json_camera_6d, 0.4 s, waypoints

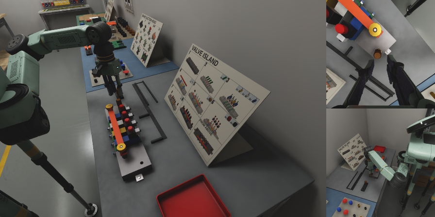R -213 -80 746, 6 77 64, -92 -21 34, 32. Base. Camera 517, -6 -77 -64
{"arm": {"position": [-0.213, -0.080, 0.746], "rotation": [-0.394, 0.608, -0.689, -0.917, -0.208, 0.341], "gripper": 0.032}, "base": [0.000, 0.000, 0.000]}

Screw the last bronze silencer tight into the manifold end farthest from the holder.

{"arm": {"position": [-0.225, -0.110, 0.781], "rotation": [0.267, 0.604, -0.751, -0.962, 0.219, -0.166], "gripper": 0.039}, "base": [0.000, 0.000, 0.000]}
